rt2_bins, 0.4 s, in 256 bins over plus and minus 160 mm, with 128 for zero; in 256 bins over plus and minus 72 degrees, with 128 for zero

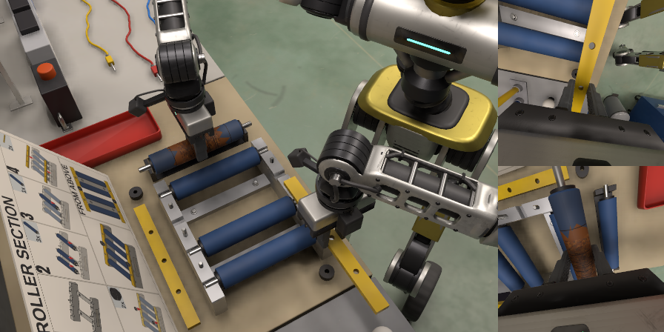R 376 -316 120, 0 1 -100, -49 -87 -1, 39. L 412 -5 117, 0 0 -100, -87 49 0, 24. Camera 803 134 842, -48 -37 -79, -55 83 -5

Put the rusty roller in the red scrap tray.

0 104 46 127 128 128 128 188 128 128 128 128 128 128 223
